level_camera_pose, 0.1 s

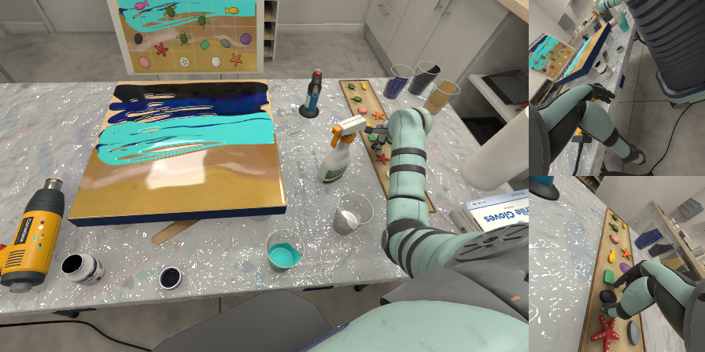R 385 590 535, 0 100 0, 37 0 93, 21, tips 12 16 104, 13 63 105, 5 36 63. L -563 512 -91, 6 100 -5, -66 0 -75, 81, tips 13 16 100, 18 -95 101, 3 -95 102. Base. Head -25 50. Camera 613, 4 83 56, 100 -5 0
R596647384500600500537500593021t500500500i500500500m500500500 L359628227506600495434500425081t500500500i500500500m500500500 B500500500 E500500

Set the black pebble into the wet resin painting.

R596648384m501500500 E501500
